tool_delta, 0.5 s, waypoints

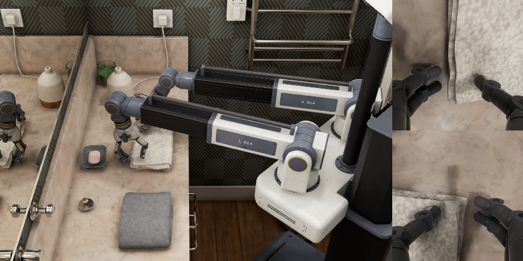R -202 1271 1605, -47 88 1, -18 -11 98, 43, tips 0 -31 145, 12 29 147, -12 29 147. L -214 1275 1413, 18 98 0, 98 -18 -1, 43, tips 0 31 145, 12 -29 146, -12 -29 146. Camera 1308, 1 63 78, 100 -1 0

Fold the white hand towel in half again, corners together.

R499504500500500501498t500501500i500500500m500500500 L500497499500500500499t500500500i500500500m500499500
